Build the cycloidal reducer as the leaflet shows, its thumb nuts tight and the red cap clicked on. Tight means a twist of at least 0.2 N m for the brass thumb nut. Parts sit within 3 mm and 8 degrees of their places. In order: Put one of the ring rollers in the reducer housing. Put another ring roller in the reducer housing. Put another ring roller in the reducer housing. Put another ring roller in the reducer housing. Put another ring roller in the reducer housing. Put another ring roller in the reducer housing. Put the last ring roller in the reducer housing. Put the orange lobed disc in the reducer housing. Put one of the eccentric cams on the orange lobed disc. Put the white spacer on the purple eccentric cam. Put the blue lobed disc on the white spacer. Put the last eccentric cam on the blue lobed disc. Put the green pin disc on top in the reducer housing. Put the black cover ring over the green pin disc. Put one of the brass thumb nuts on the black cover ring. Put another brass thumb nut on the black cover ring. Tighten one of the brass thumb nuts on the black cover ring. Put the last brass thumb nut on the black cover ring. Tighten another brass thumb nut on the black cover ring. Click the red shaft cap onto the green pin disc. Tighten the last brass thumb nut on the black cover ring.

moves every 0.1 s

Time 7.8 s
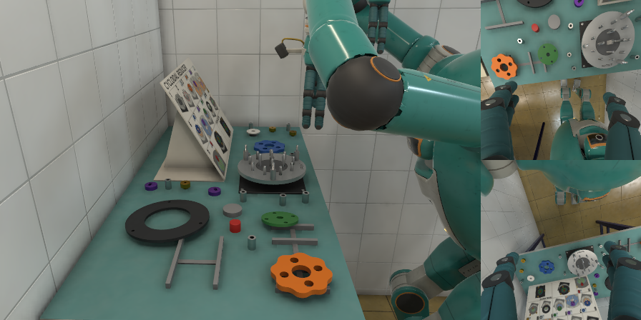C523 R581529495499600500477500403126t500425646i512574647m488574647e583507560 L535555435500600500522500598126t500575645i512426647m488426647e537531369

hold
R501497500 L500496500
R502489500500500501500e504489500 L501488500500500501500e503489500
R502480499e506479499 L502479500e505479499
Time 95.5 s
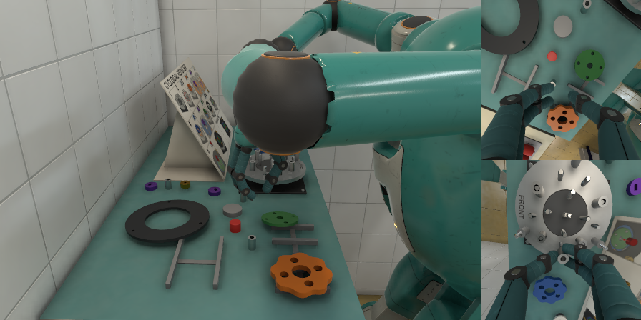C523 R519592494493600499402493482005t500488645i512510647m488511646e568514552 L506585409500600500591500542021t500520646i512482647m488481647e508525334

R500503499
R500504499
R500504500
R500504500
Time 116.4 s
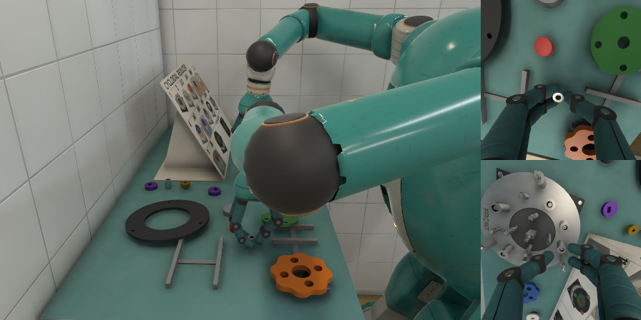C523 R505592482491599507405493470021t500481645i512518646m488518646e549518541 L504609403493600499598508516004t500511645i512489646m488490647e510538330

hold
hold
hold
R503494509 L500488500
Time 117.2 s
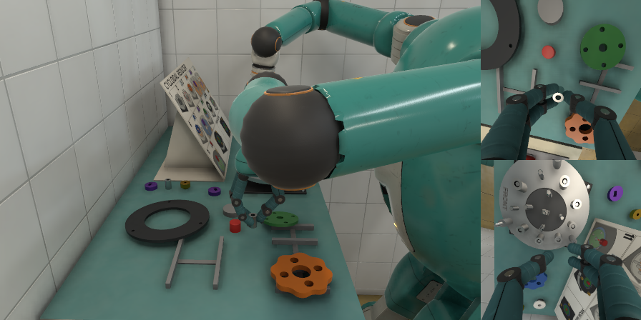C523 R509584494492599506405494470021t500481645i512518646m488518646e561512548 L505595405492600500599508512004t500511645i512489646m488490647e509531331

R517469545 L508465528500514499500
R516470546499500499500 L511472537500519499500e488484536
R514472549499500498500 L515479545500522499500e488487545
R510476552499500498500 L517487551500525500500
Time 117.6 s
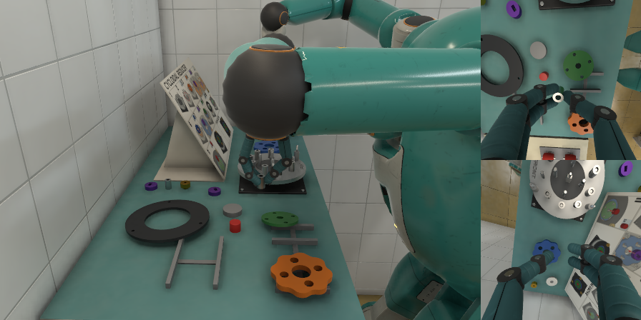C523 R516571515494600504405495470021t500481645i512518646m488518646e582506555 L510583421494600501599507485004t500511645i512489646m488490647e504524346

R506479553499500498500 L518492554500527500500
R501485554 L518498557500528500500
R497488555500500498500 L517501558501529500500
R494494556500500497500 L516505556501528500500m500507497
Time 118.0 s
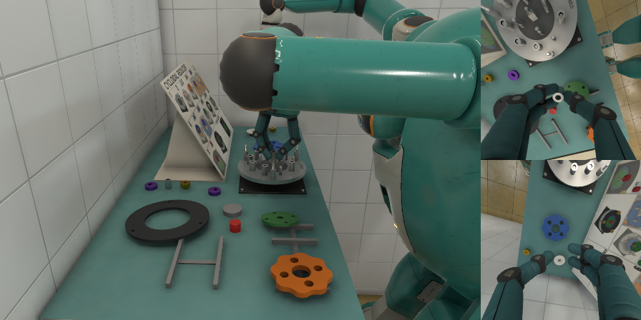C523 R517563539496600502405497470021t500481645i512518646m488518646e592505556 L517581446495600504583506445004t500511645i512489646m488490647e503524371

R492500554499500498500 L515509551501525501500
R491510550e492503500 L513517539501519501500
R491518545500500499500e488504500 L509523526501513501500
R493527535e487506500 L504521513501507500500
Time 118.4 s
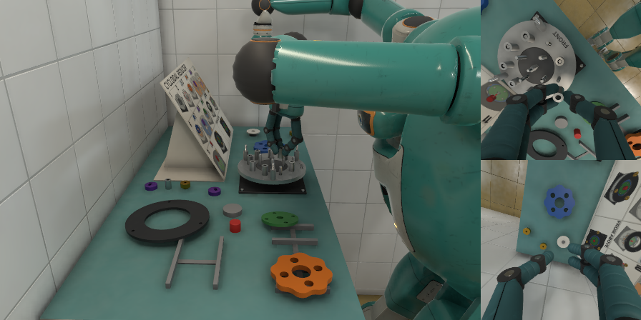C523 R514567561499600500405499470021t500481645i512518646m488518646e589506556 L523588463495600505563507423004t500511645i512489646m488490646e507528388

R495535525501500499500 L501514505
R497536515 L500508500
R498531508
R500523504
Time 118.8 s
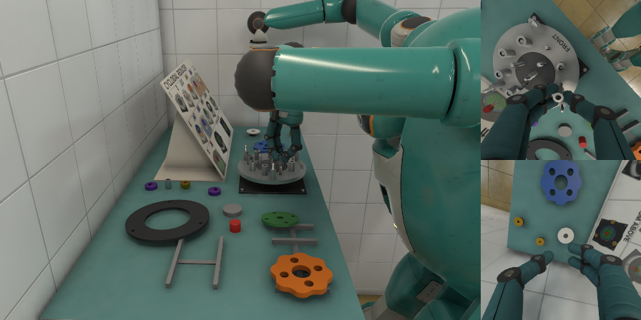C523 R512581569500600500405500470021t500481645i512518646m488518646e585510557 L523592465496600506561508421004t500511645i512489646m488490646e507530389

R500513501
R500506499
hold
R500500500
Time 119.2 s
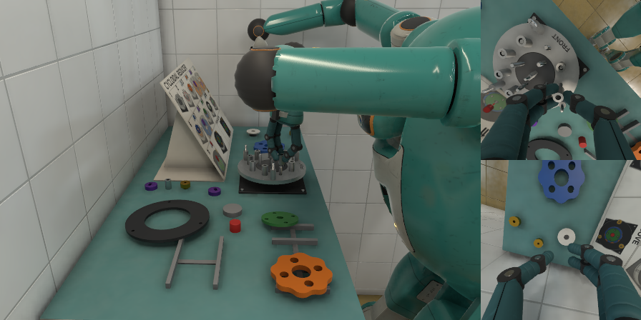C523 R513585569500600501405500470021t500481645i512518646m488518646e585511557 L523592465496600506562508422004t500511645i512489646m488490646e507530389

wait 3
L499501500
L499503500
L500504500
L501504500
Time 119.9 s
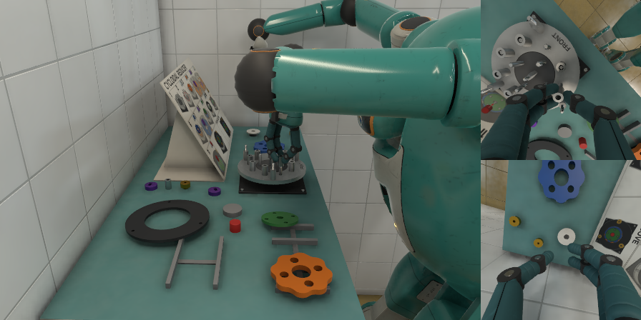C523 R513585569500600501405500470021t500481645i512518646m488518646e585511557 L523593465496600506562508422004t500511645i512489646m488490646e507531389

L501504500
L500504500
L500503500
L500502499
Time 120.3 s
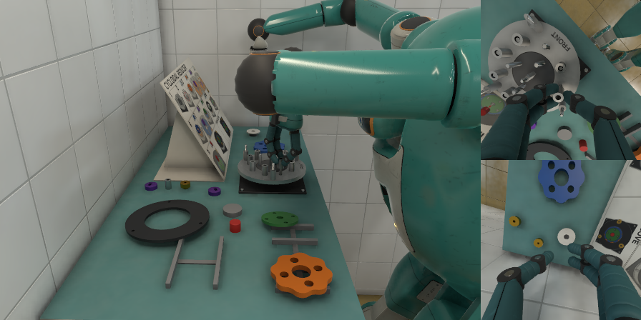C523 R513585569500600501405500470021t500481645i512518646m488518646e585511557 L523594465496600506562508422004t500511645i512489646m488490646e507531389

hold
hold
hold
L500504500
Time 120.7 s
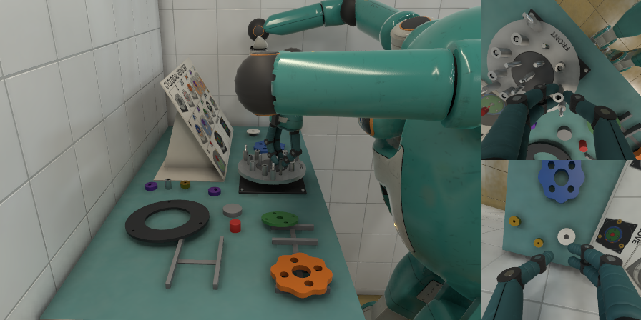C523 R513585569500600501405500470021t500481645i512518646m488518646e585511557 L523595464496600506562508422004t500511645i512489646m488490646e507532388

L500507500
L500509500
L500509500
L500507500
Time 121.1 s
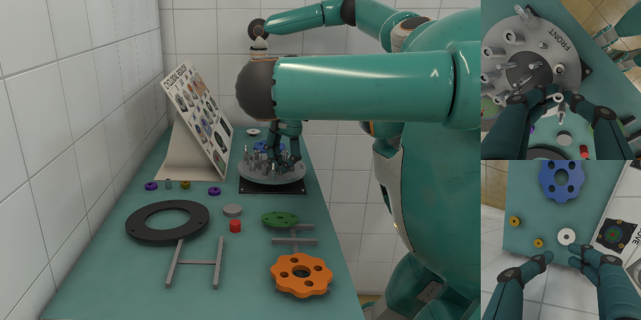C523 R513585569500600501405500470021t500481645i512518646m488518646e585511557 L523599464496600506562508422004t500511645i512489646m488490646e507534389

L500504500
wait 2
Lt500494498i500505498m500505498
Lt500498499i500502499m500502499
Lt500501500i500499500m500499500
Lt500502500i500498500m500498500
Lt500503500i500497500m500497500
Lt500504500i500496500m500496500
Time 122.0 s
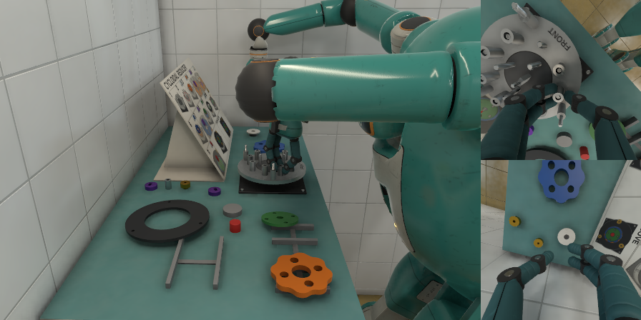C523 R513585569500600501405500470021t500481645i512518646m488518646e585511557 L523599464496600506562508422009t500513645i512486646m488487646e507534389

Lt500506500i500493500m500493500
Li500492500
Lt500504500i500492500m500496500
hold
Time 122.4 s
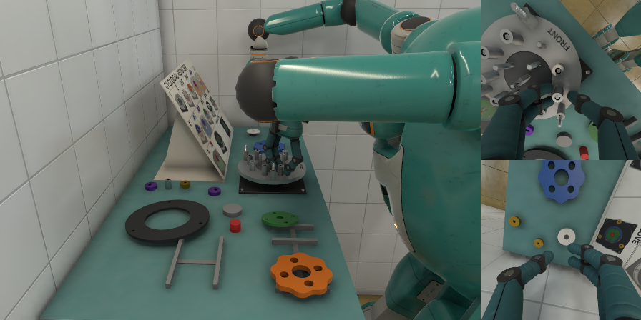C523 R513585569500600501405500470021t500481645i512518646m488518646e585511557 L523599464496600506562508422021t500519645i512480646m488482646e507534389

L499499500i500495501m500498501
L500495500
L500489500i500499501m500499500
L500483500
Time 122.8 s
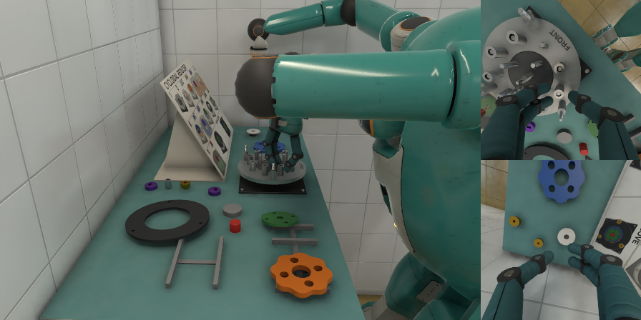C523 R513585569500600501405500470021t500481645i512518646m488518646e585511557 L523596464496600506562508422024t500520645i512477647m488481647e507533389

L501481501i500504500m500501500
L501488500i500505500
L500496500
hold
hold
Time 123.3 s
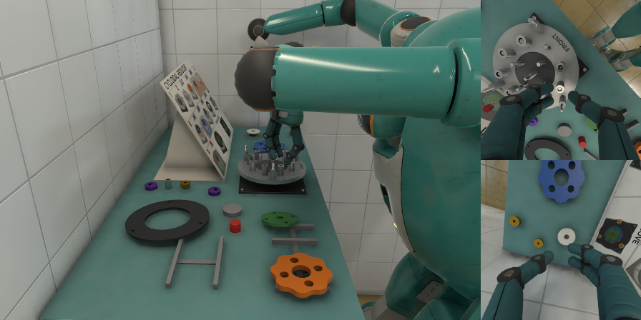C523 R513585569500600501405500470021t500481645i512518646m488518646e585511557 L523592464496600506562508422021t500520645i512481647m488482647e507530389

R499489497t500499500i500501500m500501500 L500489497500499500500t500504500i500497500m500496500
R498479491 L500479490500496500500t500512500i500488500m500488500
R493481473501499501500 L499485472500486499500t500520500i500480500m500480500
R489491455502498500500 L499498454500477498500t500525500i500474500m500474500
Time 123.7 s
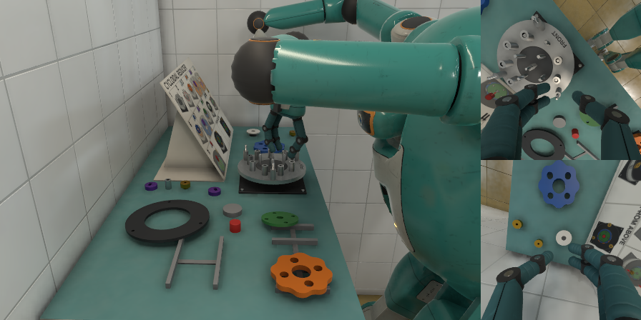C523 R511579564499600501405500470022t500480645i512519646m488519646e585509557 L523586459495600506569508428040t500529646i512472647m488473647e505526383

R485498446502498500500 L499506444500473498500t500528500i500472500m500472500
R485503445502498501500 L499509442499472498500t500528500i500471499m500471499
R485505445502498501500e478499494 L499510443499472497500t500522500i500477499m500477499
R485506444502498501500 L500510443499472497500m500485499
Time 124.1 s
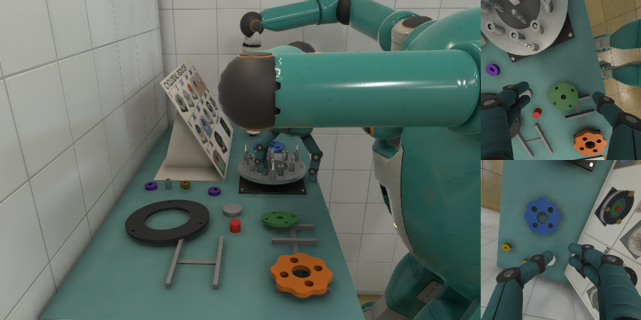C523 R505580540498600505406500466023t500480645i512519646m488519646e577510555 L523589434496600504593505463105t500562646i512440647m488440647e503529360

R484505443502498501500 L500510443499471498500t500507499
R484506443501498501500 L499510442499471498500
R485505443501498501500 L499509441499472498500
R486505444502498500500 L499509442499472499500i500499500
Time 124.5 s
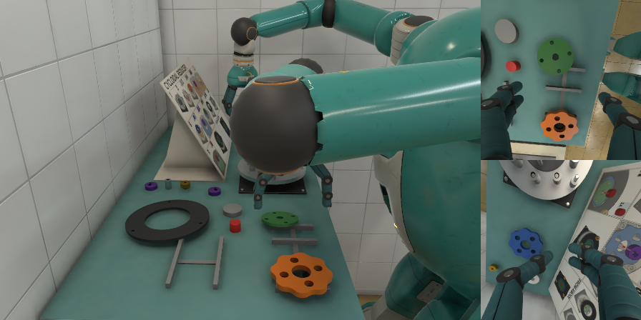C523 R498582515497600508407500464023t500480645i512519646m488519646e563512549 L523593408498600503600502505117t500568645i512434647m488433647e508531334

R486504444502497500500e461502476 L499509444498473499500
R486504445502497501500 L499509447498474498500
R485504445502498501500 L499510456499478499500
R485505443502498501500 L500512467499484500500
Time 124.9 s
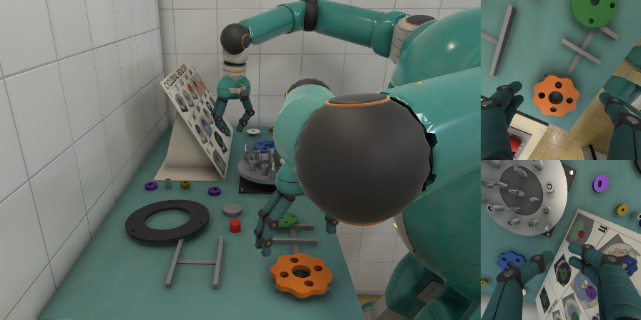C523 R491584490496599511408500460023t500480645i512519646m488519646e545514537 L522598385499600501590501543119t500569645i512433647m488433647e521529311

R485504444502498501500 L500511481499491500500
R482505448502498501500e467503458 L500509491500496500500
R469504461 L500506497
R456503475501499501500
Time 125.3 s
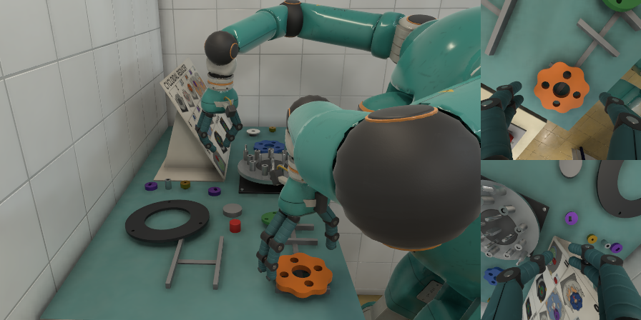C523 R482586468494599514409501458023t500480645i512519646m488519646e530516519 L523601379499600500586501551119t500569645i512433647m488433647e525530306

R449504489
R447506499
R453515503
R462525503
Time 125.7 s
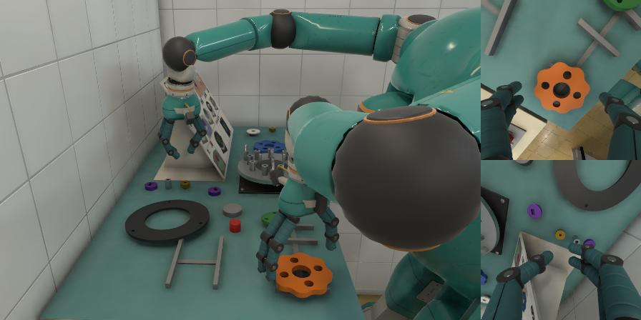C523 R460589465494599515409501458023t500480645i512519646m488519646e523522502 L523602379499600500586501551119t500569645i512433647m488433647e525530306

R475531502
R486532502
R494524502e499511491
R498514501e500505496
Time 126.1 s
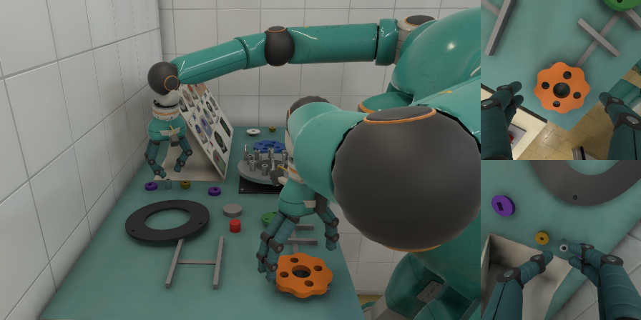C523 R453602466494599515409501458023t500480645i512519646m488519646e520530493 L522602379499600500586501551119t500569645i512433647m488433647e525530306

R499505501e500502499
Re500502501
hold
R500500500
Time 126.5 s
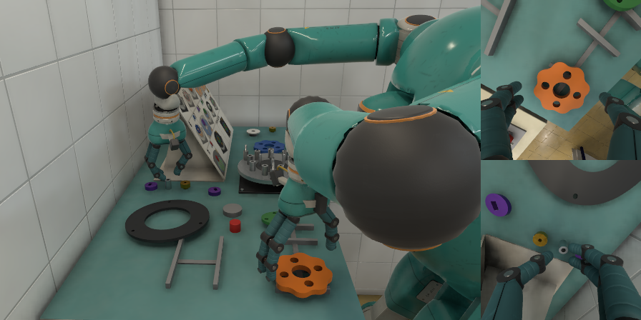C523 R453603466494599515410500457023t500480645i512519646m488519646e521531493 L523602379499600500586501551119t500569645i512433647m488433647e525530306

hold
hold
R499508500 L501508501
R497516501 L502516501
R498517501 L502517501e497508503
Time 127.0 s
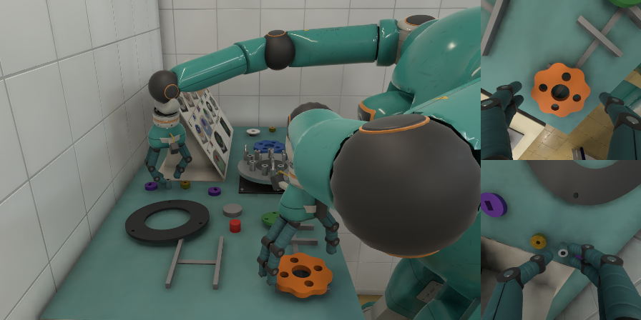C523 R452607466494599515410501457023t500480645i512519646m488519646e521533492 L523605380499600500586501551119t500569645i512433647m488433647e525532306

R499510500 L501512500
R500505501 L501506500
R500501500
hold
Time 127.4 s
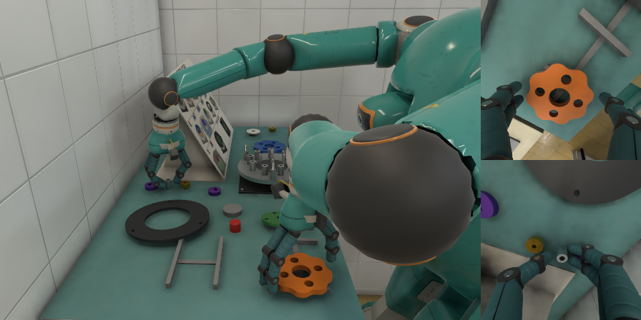C523 R452609466493599515410500457023t500480645i512519646m488519646e520535491 L523608380499600500586501551119t500569645i512433647m488433647e524534307

R500501500
Rt500503500i500496500m500497500
Rt500504500m500496500
Rt500504500i500496500
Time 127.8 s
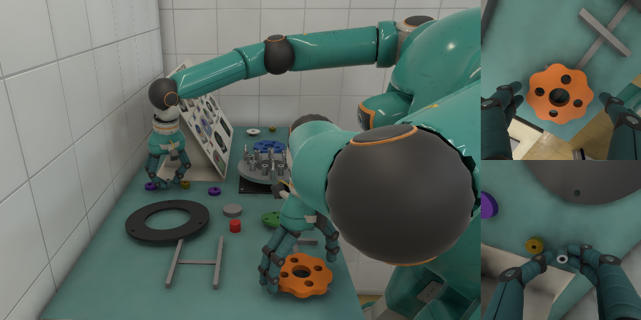C523 R452610466494599515410500457017t500482645i512517646m488517646e520535491 L523608380499600500586501551119t500569645i512433647m488433647e524534307

Rt500504500i500495500m500496500
Rt500504500m500496500
Rt500504500i500496500
Rt500504500i500495500m500496500
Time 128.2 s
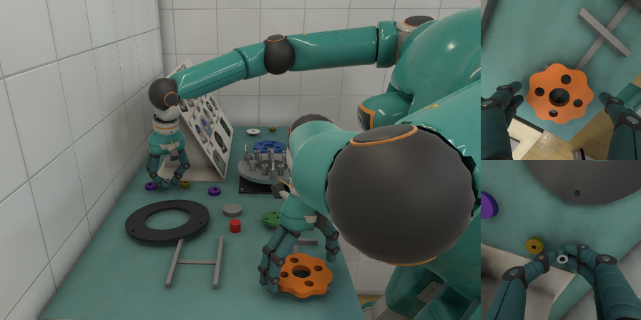C523 R452610466494599515410500457010t500486645i512513647m488513646e520535491 L523608380499600500586501551119t500569645i512433647m488433647e524534307

Rt500499500i500495500m500496500
Rt500499500i500501500m500496500
Rt500503499i500498499m500499500
R500500500t500508497i500497498m500499499
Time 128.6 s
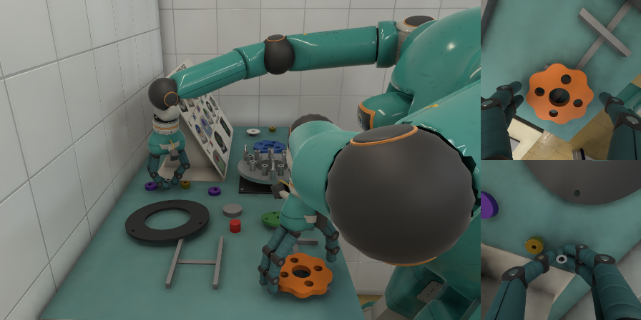C523 R452610466494599515410500457008t500486645i512511647m488511647e520535491 L523608380499600500586501551119t500569645i512433647m488433647e524534307

Ri500496498
Rt500506498m500498499
R500498500i500495498m500496498
R500488499
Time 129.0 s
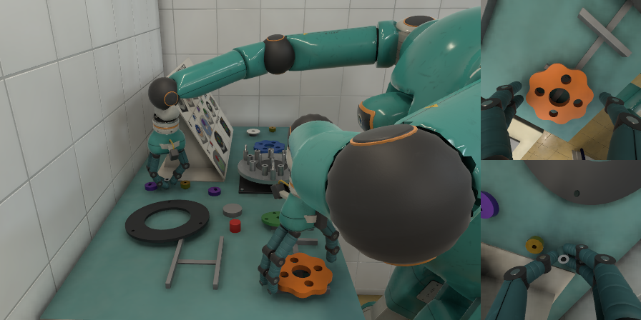C523 R452609466494599515410500457006t500488645i512511646m488512646e520535491 L523608380499600500586501551119t500569645i512433647m488433647e524534307

R500477499
R501467500t500505498
R503461501
R507458502e502472511
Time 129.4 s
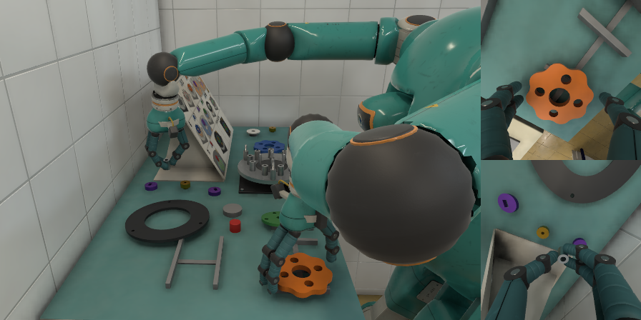C523 R453594466493599515410500457006t500488645i512511646m488511646e521528495 L523608380499600500586501551119t500569645i512433647m488433647e524534307

R512458501
R526465500500499499500t500506498i500494498
R542477500500495498500m500496499
R552488504499484498500
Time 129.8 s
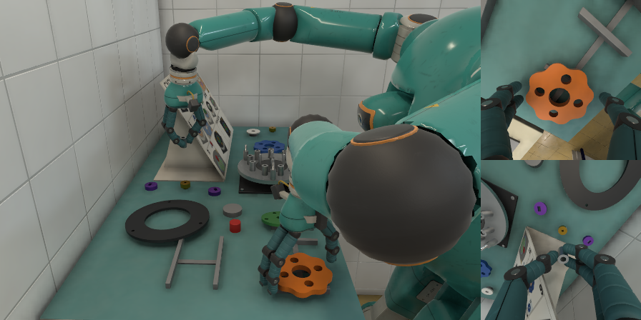C523 R467580466493599514413501451005t500489645i512511646m488511646e524517506 L523608380499600500586501551119t500569645i512433647m488433647e525534307

R555497508498471497500t500507497i500494498m500495498e523490548
R553501511497461495500e525493544
R549501512497456495500
R547500511497454496500
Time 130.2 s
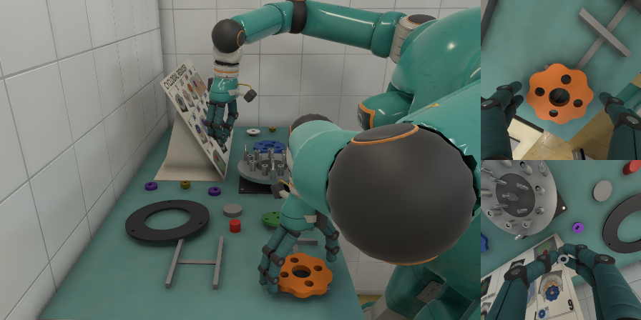C523 R489580471492599506455502411005t500489645i512511646m488511646e536514526 L523608380499600500586501551119t500569645i512433647m488433647e525533307

R547501511498454498500
R546501511498454499500
R546501511498454499500e533496530
R546500512498454500500e536494528
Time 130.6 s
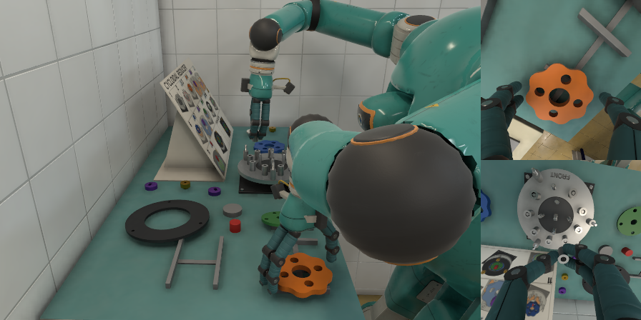C523 R510580476491600497523500403005t500489645i512511646m488511646e549513540 L523608380499600500586501551119t500569645i512433647m488433647e525534307

R546501513498455502500e540496527
R544505512498457503500e540498524
R540511510498460503500e537499519
R531520508499469502500
